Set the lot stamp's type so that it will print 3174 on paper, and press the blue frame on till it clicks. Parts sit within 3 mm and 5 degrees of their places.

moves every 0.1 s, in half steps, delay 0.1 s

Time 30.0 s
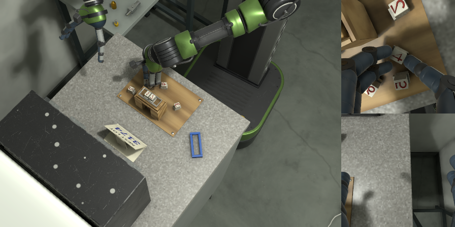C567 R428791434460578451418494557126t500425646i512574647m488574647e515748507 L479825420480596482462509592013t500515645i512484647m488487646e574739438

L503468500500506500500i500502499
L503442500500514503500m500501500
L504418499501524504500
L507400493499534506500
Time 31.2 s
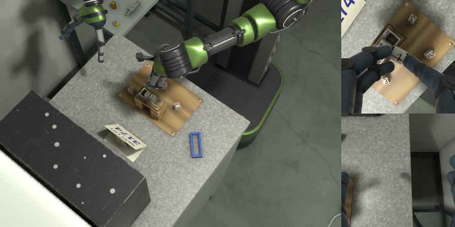C567 R428791433460578451418494557126t500425646i512574647m488574647e515748507 L486796401467594499514506599011t500515645i512484646m488489646e576737427

L526538443502530503500
R504498502 L515538472501520502500
L507524490
hold
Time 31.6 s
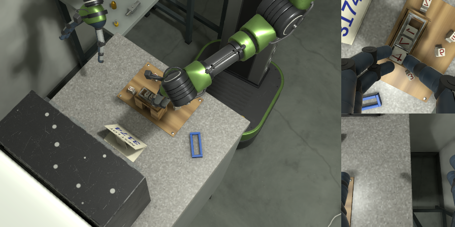C567 R428791433460578451418494557126t500425646i512574647m488574647e515748507 L490802391465594506530505595011t500515645i512484646m488489646e573734421

hold
L503500500
hold
L503500500
L502504503500496500500
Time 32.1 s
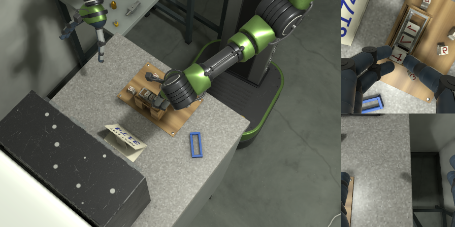C567 R428791434460578451418494557126t500425646i512574647m488574647e515748507 L490803391465594506531505595011t500515645i512484646m488489646e573734421

L499508506501494502500
L500510507501494502500
L501508504
L504504502
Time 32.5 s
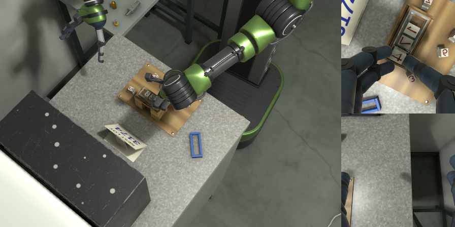C567 R428791434460578451418494557126t500425646i512574647m488574647e515748507 L489804392465593505528505596011t500515645i512484646m488489646e573734421

L507502503
hold
L507500503499500498500
L504500502497500495500
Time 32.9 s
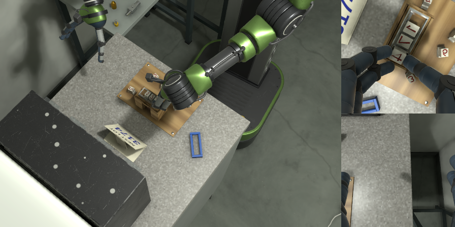C567 R428791434460578451418494557126t500425646i512574647m488574647e515748507 L490805392465593505528505596011t500515645i512484646m488489646e574734422

L502502503494500492500
L500506503493500490500
L498510504490500490500
L497510502491500491500
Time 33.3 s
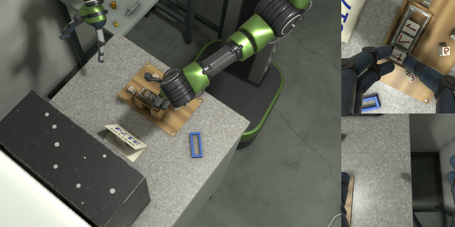C567 R428791434460578451418494557126t500425646i512574647m488574647e515748507 L490806392469595502528507596011t500515645i512484646m488489646e572733422

L497508502493500493500
hold
hold
hold
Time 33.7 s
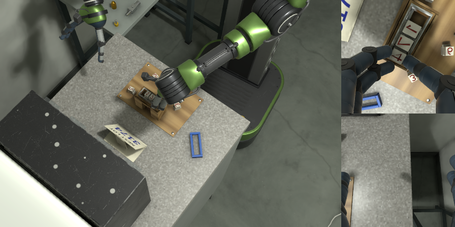C567 R428791434460578451418494557126t500425646i512574647m488574647e515748507 L489807392472596499529509595011t500515645i512484646m488489646e571733422

hold
Lt500499500i500501500
Lt500501500i500499500m500499500
Lt500503500i500498500m500497500
Lt500504500i500496500m500496500
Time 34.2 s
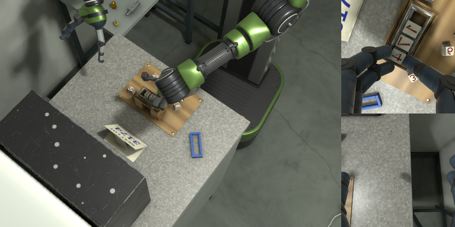C567 R428791434460578451418494557126t500425646i512574647m488574647e515748507 L489807392472596499529509595013t500516645i512483646m488488646e570733422

Lt500505500i500495500m500495500
Lt500504500i500497500m500493500
Lt500503500
L504496502
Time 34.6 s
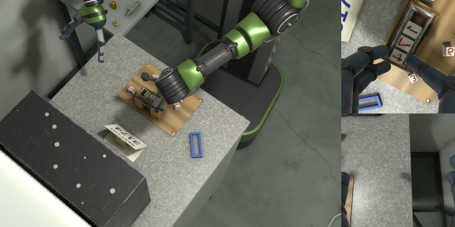C567 R428791434460578451418494557126t500425646i512574647m488574647e515748507 L489807392472596499529509595023t500520645i512479646m488481646e570733422

L504484502498502501500t500502500
L507470503496506501500
L512468504487510502500
L522474507479516505500
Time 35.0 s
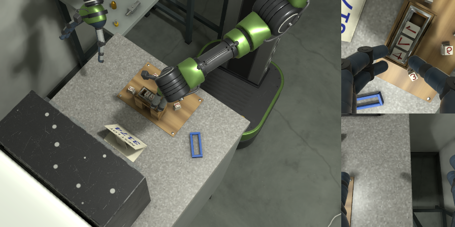C567 R428791434460578451418494557126t500425646i512574647m488574647e515748507 L489804392472596497531512594026t500522645i512479646m488480646e572734423

L527488508469518507500
L531498510464518511500
L531508510459518512500
L533514509458518510500
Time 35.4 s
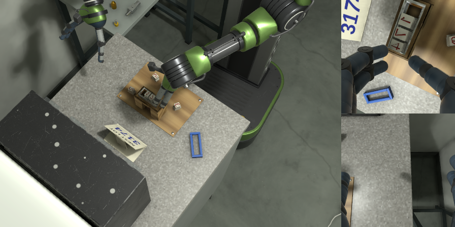C567 R428791434460578451418494557126t500425646i512574647m488574647e515748507 L493803393466593483539530587026t500522645i512479646m488480646e580740431

L536520509460522506500
L540524508466524500500
L540528508480526489500
L536528506497526478500
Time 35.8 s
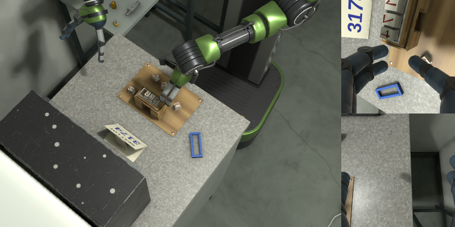C567 R428790434460578451418494557126t500425646i512574647m488574647e515748507 L499806394462588470549546574026t500522645i512479646m488480646e588744437

L532528504514524471500
L527526500521522468500
L523526501525520470500
L518526502525520473500
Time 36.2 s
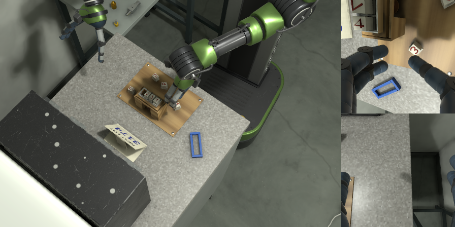C567 R428791433460578451418494557126t500425646i512574647m488574647e515748507 L504811395474595482564531570026t500522645i512479646m488480646e582741433

L516530501521518478500
L511532502515516482500
L508524501507512490500
hold
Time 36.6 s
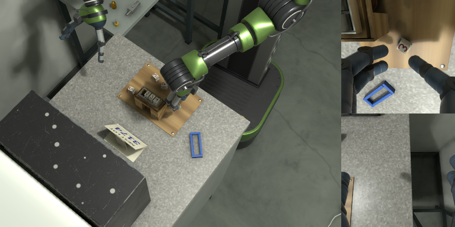C567 R428791434460578451418494557126t500425646i512574647m488574647e515748507 L505816395483598494573517566026t500522645i512479646m488480646e575737428

L503504500
hold
hold
hold
L501510502
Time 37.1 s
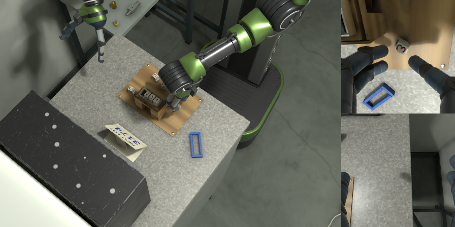C567 R428791434460578451418494557126t500425646i512574647m488574647e515748507 L505817395484598494574516565026t500522645i512479646m488480646e574737428

L503522500500498500500
L503532500
L504536502
L503530500
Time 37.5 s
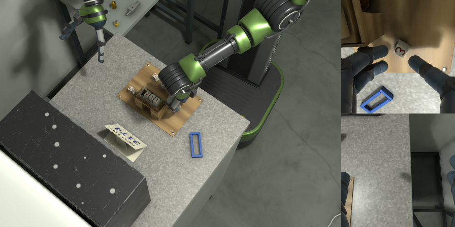C567 R428791434460578451418494557126t500425646i512574647m488574647e515748507 L505821395484598494574516566026t500522645i512479646m488480646e573736427

L503522500
L503512500
hold
hold
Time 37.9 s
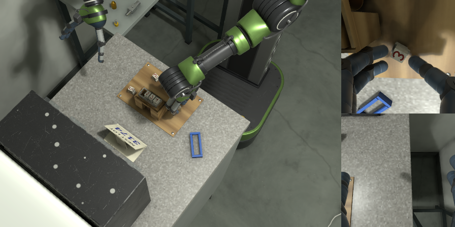C567 R428791434460578451418494557126t500425646i512574647m488574647e515748507 L505824395484598494574516566026t500522645i512479646m488480646e572735427

hold
Lt500497500i500504500m500503500
Li500505500m500504500
Lt500496500
Lt500497500i500504500m500504500
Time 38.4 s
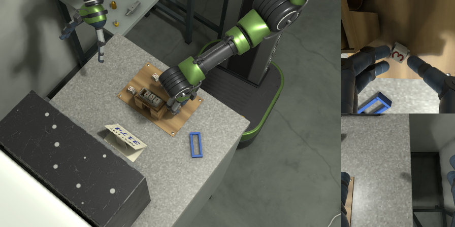C567 R428791434460578451418494557126t500425646i512574647m488574647e515748507 L505825395484598494574516566020t500520645i512483646m488483646e572735427

Lt500497500
Lt500500501i500501500m500500501
Lt500499500i500502500m500501500
Lt500501500i500501500m500500501
Lt500498499i500502499m500502499
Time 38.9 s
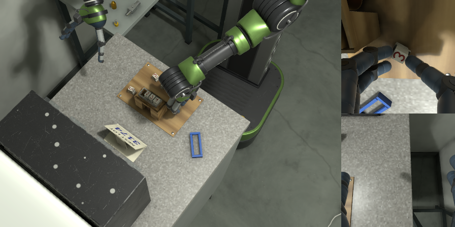C567 R428791434460578451418494557126t500425646i512574647m488574647e515748507 L505824395484598494574516566016t500518645i512485647m488484647e572735427

hold
L501496502
L501480502497500502500t500498500
L503464500493500505500
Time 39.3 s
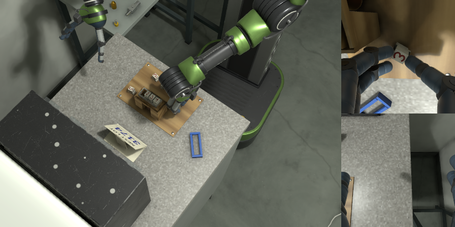C567 R428791434460578451418494557126t500425646i512574647m488574647e515748507 L505824395484598494574516566014t500517645i512486646m488486646e572735427

L504456502483500510500i500502500
L505454504474502516500
L506460505467510519500
L506464505464520518500
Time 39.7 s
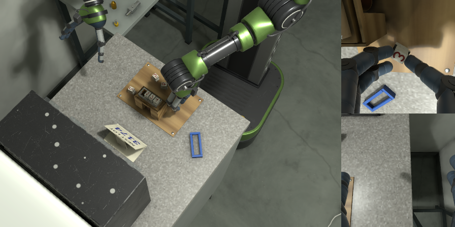C567 R428791434460578451418494557126t500425646i512574647m488574647e515748507 L505818395478596485573527563014t500517645i512486646m488486646e581741433

L505466504464530515500m500501500
L504466502466536511500
L501462502473540504500
L498460501478542496500
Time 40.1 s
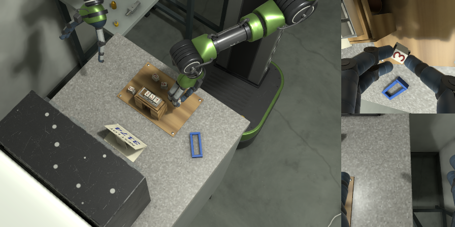C567 R428790434460578451418494557126t500425646i512574647m488574647e515748507 L506812395467590472579543544013t500517645i512486647m488487646e589744439

L497456502484546492500
L494456502488546486500
L492456503490548485500
L490456502491548484500
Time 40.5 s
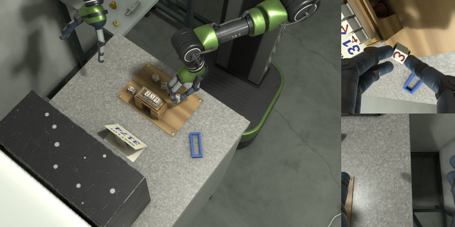C567 R428791434460578451418494557126t500425646i512574647m488574647e515748507 L504806395464589472589542519013t500517645i512486647m488487646e589744440

L486456505491548484500
L483456504493546483500
L481458504492546481500
L478460503492546481500
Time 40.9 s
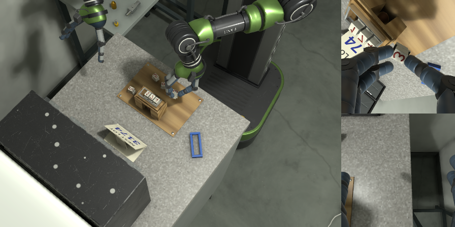C567 R428791434460578451418494557126t500425646i512574647m488574647e515748507 L502799396465591478594534493013t500517645i512486647m488487646e585743440

L476462505490548483500
L475464506490548483500
L473466507490548483500
L471466508491546484500
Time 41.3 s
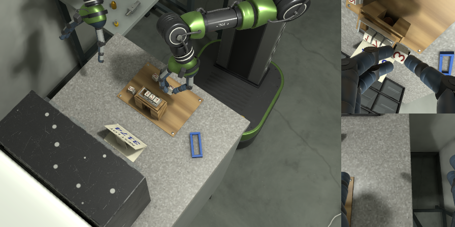C567 R428791434460578451418494557126t500425646i512574647m488574647e515748507 L498793397469593482591524467013t500517645i512486647m488487646e580742440

L469468507493546483500
L467470509492546481500
L466472507490546483500
L466474507490546483500
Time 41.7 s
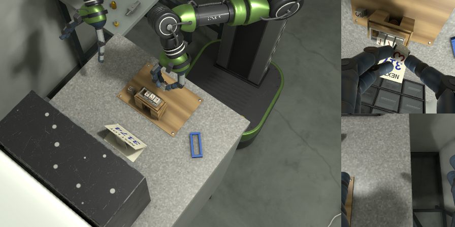C567 R428791434460578451418494557126t500425646i512574647m488574647e515748507 L492788398474596485581513444013t500517645i512486647m488487646e575739440

L464474508490546483500
L463476509490548483500
L463478509490548483500
L461480510490548483500
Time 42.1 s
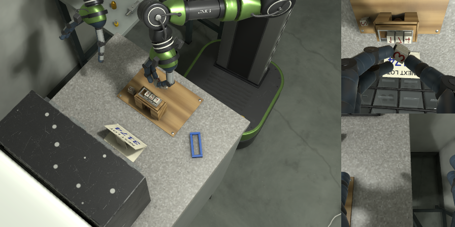C567 R428791434460578451418494557126t500425646i512574647m488574647e515748507 L486785399480597486565502424013t500517645i512486647m488487646e569737440

L461486510490546483500
L461494510490546483500
L463504509490546483500
L467514509490546483500
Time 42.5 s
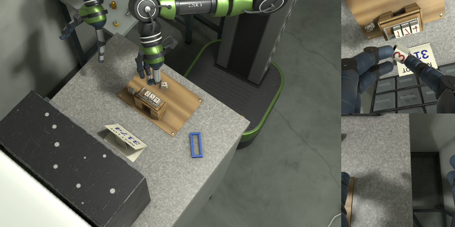C567 R428791434460578451418494557126t500425646i512574647m488574647e515748507 L480783401486598485543492410013t500517645i512486647m488487646e564734441

L473526507490546483500
L480534507490546483500
L486536505495546482500
L492538503501544480500
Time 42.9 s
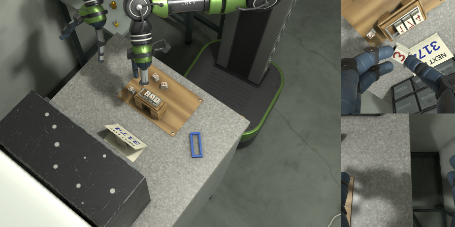C567 R428791434460578451418494557126t500425646i512574647m488574647e515748507 L475787402493598483517484403013t500517645i512486647m488487646e562732442

L496536501509542479500
L499534498517538476500
L499530498523536474500
L499528498526534474500
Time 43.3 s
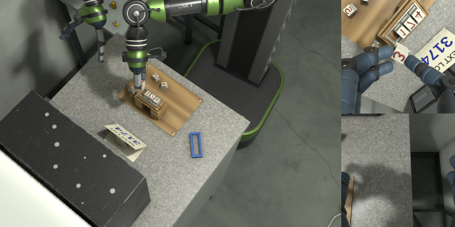C567 R428791434460578451418494557126t500425646i512574647m488574647e515748507 L474793402502599488493489401013t500517645i512486647m488487646e558729440

L500526497527532476500
L500526497525528480500
L502530499521522485500
L503534500517514490500
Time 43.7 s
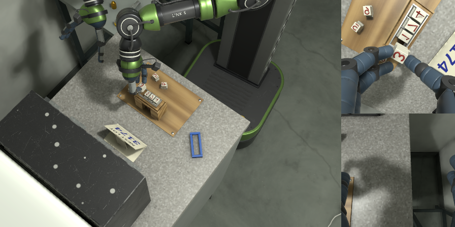C567 R428791434460578451418494557126t500425646i512574647m488574647e515748507 L474798402515599501475505403013t500517645i512486647m488487646e552724436

L504526499511506495500
L503514500
hold
hold
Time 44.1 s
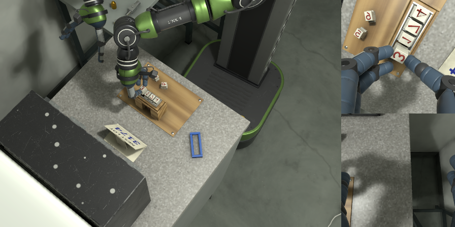C567 R428791434460578451418494557126t500425646i512574647m488574647e515748507 L474802402519598506471512405013t500517645i512486647m488487646e549721435

L504498502500500500500
hold
L504500502
L504504499497498502500
L506506501
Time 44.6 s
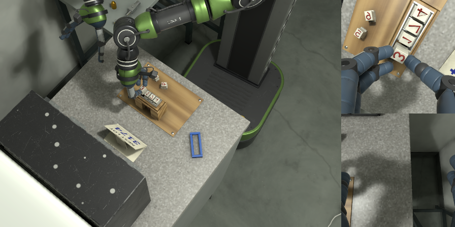C567 R428791434460578451418494557126t500425646i512574647m488574647e515748507 L474803402519598506472512405013t500517645i512486647m488487646e549721435

L506508501
L504506502498500501500
L505504504
L503500505
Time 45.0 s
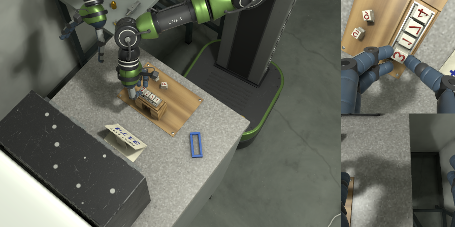C567 R428791434460578451418494557126t500425646i512574647m488574647e515748507 L474804402518598505472510405013t500517645i512486647m488487646e550721435

L503500505
L503500505502500503500
L504500502505500507500
L507504500507500510500
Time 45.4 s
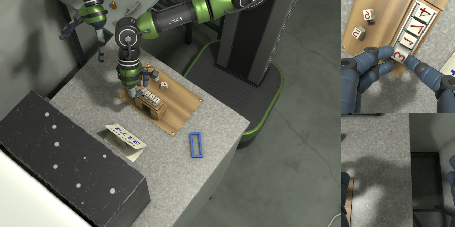C567 R428791434460578451418494557126t500425646i512574647m488574647e515748507 L474804403517598506472511405013t500517645i512486647m488487646e551722435

L508508497508500511500
L508510497507500510500
L507508495506500508500
L507506495505500507500
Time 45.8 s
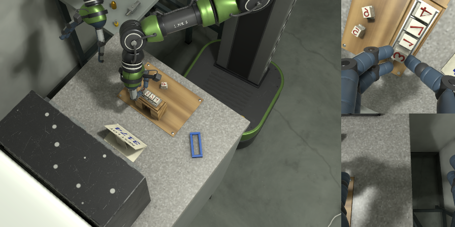C567 R428791434460578451418494557126t500425646i512574647m488574647e515748507 L475806402511599510471513405013t500517645i512486647m488487646e554725435

hold
L504500499i500503499
hold
hold
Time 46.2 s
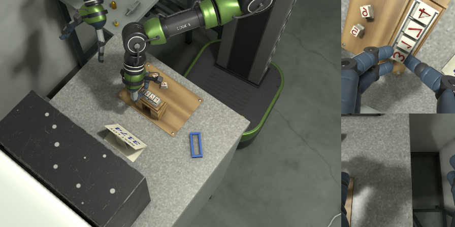C567 R428791434460578451418494557126t500425646i512574647m488574647e515748507 L475806402509599511471513405013t500516645i512486646m488487646e555726434

hold
Li500501500
Lt500501500i500500501
Lt500502500i500498500m500498500
Lt500503500i500497499m500497500
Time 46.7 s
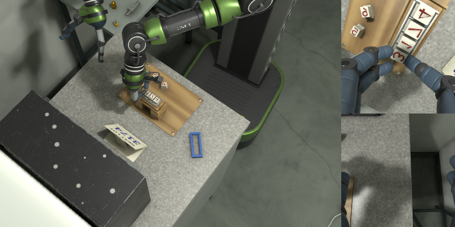C567 R428791434460578451418494557126t500425646i512574647m488574647e515748507 L475806402510599511471513405014t500517645i512485647m488487646e556726434

L503500500t500505500i500496499m500495500
Lt500510501i500491500m500491501
Lt500521501i500484501m500483501
Lt500524500i500477500m500476500
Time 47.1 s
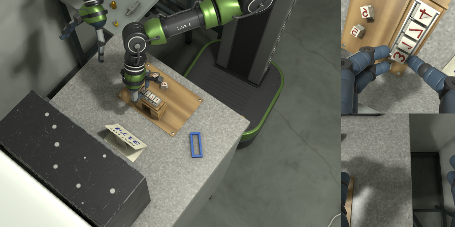C567 R428791434460578451418494557126t500425646i512574647m488574647e515748507 L475807402510599511471514405032t500527646i512476647m488478646e555726434

Lt500526500i500473500m500472500
Lt500525500i500472500m500471500
Lt500517500
hold
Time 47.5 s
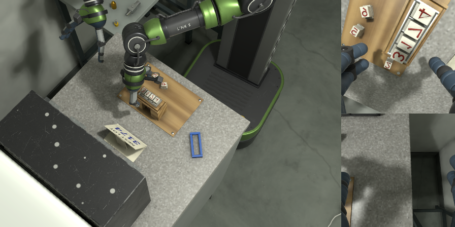C567 R428791434460578451418494557126t500425646i512574647m488574647e515748507 L475806402510599511471514405094t500556646i512446647m488446647e555726434

Li500496499
hold
L508490497
L514476492500498503500
L532470475501492509500
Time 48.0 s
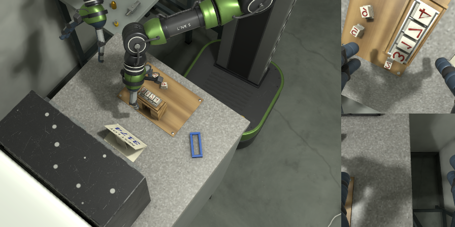C567 R428791434460578451418494557126t500425646i512574647m488574647e515748507 L475806401510599511471514405100t500559646i512442647m488442647e556727434

L557474455503486518500
L580482433505480524500
L597490419504478529500
L604494412503476532500
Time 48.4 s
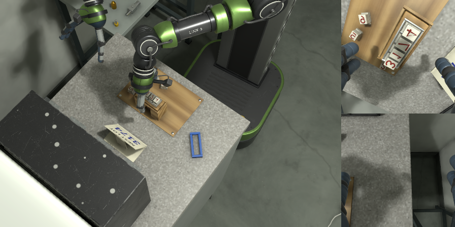C567 R428791434460578451418494557126t500425646i512574647m488574647e515748507 L483802394499599513477513403100t500559646i512442646m488442647e571736433

L609498411501474533500
L609500411500474534500
L609500411499472533500
L607510412499474533500
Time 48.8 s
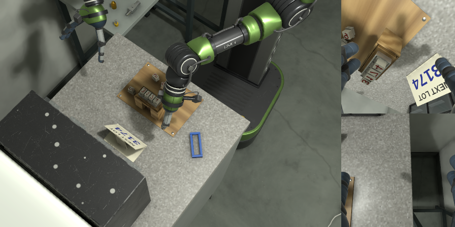C567 R428791433460578451418494557126t500425646i512574647m488574647e515748507 L499802379479597513489511401100t500559646i512442646m488442647e589744434

L604524415496472532500
L592548425494474533500
L573574441493474532500
L551588461494476529500
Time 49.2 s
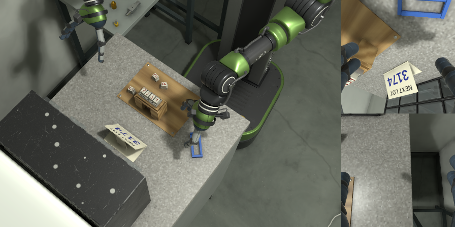C567 R428790434460578451418494557126t500425646i512574647m488574647e515748507 L514806366461592507502508400100t500559646i512442646m488442647e601747438

L531590478493480522500
L516572491494486516500
L507544500
hold
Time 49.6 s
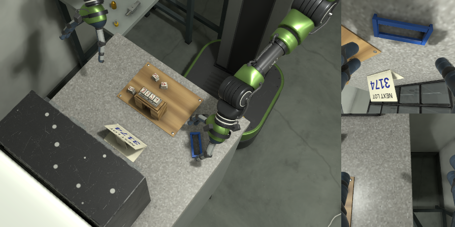C567 R428790433460578451418494557126t500425646i512574647m488574647e515748507 L519820361449586500511507401100t500559646i512442646m488442647e603747439

hold
L501500502
hold
L501500502
